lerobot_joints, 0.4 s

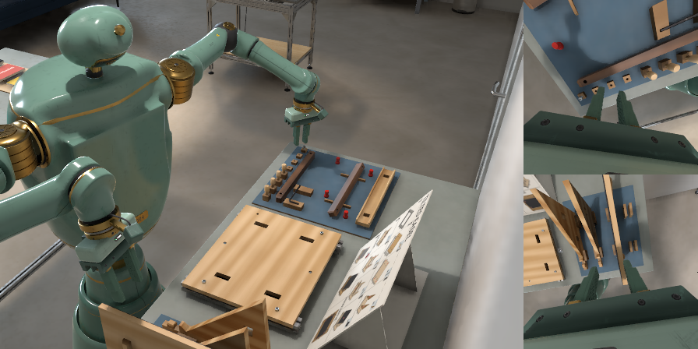R joints 97 59 -71 112 129 -120 78, 471 -279 315, 26 5 -96, 27 -96 2, 45. L joints 80 112 -99 97 116 -79 -15, 213 639 102, 0 -1 -100, -37 -93 1, 24. Torso joints 380. Base. Camera 1084 -680 1037, -51 65 -56, 78 63 2
{"right_j1.pos": 96.7, "right_j2.pos": 58.7, "right_j3.pos": -70.8, "right_j4.pos": 111.8, "right_j5.pos": 129.4, "right_j6.pos": -120.5, "right_j7.pos": 77.8, "right_grip.pos": 41, "left_j1.pos": 79.9, "left_j2.pos": 111.7, "left_j3.pos": -98.6, "left_j4.pos": 97.4, "left_j5.pos": 115.9, "left_j6.pos": -79.4, "left_j7.pos": -14.9, "left_grip.pos": 21, "t1.pos": 379.9, "forward.pos": 0.0, "left.pos": 0.0, "turn_left.pos": 0.0}

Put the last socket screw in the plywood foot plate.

{"right_j1.pos": 95.3, "right_j2.pos": 58.7, "right_j3.pos": -70.8, "right_j4.pos": 111.8, "right_j5.pos": 128.0, "right_j6.pos": -119.5, "right_j7.pos": 77.1, "right_grip.pos": 41, "left_j1.pos": 82.1, "left_j2.pos": 109.8, "left_j3.pos": -103.3, "left_j4.pos": 80.1, "left_j5.pos": 121.2, "left_j6.pos": -78.1, "left_j7.pos": -2.2, "left_grip.pos": 21, "t1.pos": 387.1, "forward.pos": 0.1, "left.pos": -0.1, "turn_left.pos": 0.0}
